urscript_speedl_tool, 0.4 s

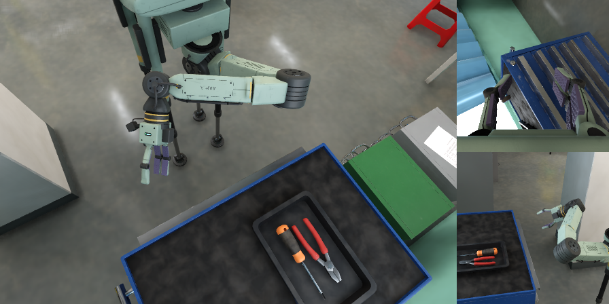R -168 717 252, -8 62 -78, 27 77 58, 77. Camera 1710, 5 91 41, 100 -6 0

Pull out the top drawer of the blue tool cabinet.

speedl(in_tool([0.019, 0.010, 0.128, 0.48, -0.31, -0.40]), a=5)
rq_move(115)
